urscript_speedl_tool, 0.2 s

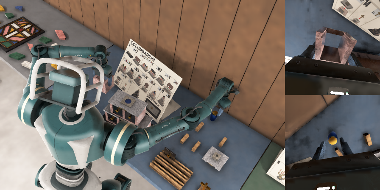R 456 1223 965, 0 100 0, 50 0 -86, 47. L -178 1181 1130, 0 100 0, 84 0 -55, 88. Base. Camera 1308, 3 75 66, 100 -4 0

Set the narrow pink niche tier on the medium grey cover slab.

speedl(in_tool([0.000, 0.000, 0.000, 0.00, 0.00, 0.00]), a=5) # right
rq_move(146) # right
speedl(in_tool([-0.018, 0.040, -0.093, 0.01, 0.00, -0.65]), a=5) # left
rq_move(74) # left
set_base([0.000, 0.000, 0.00])
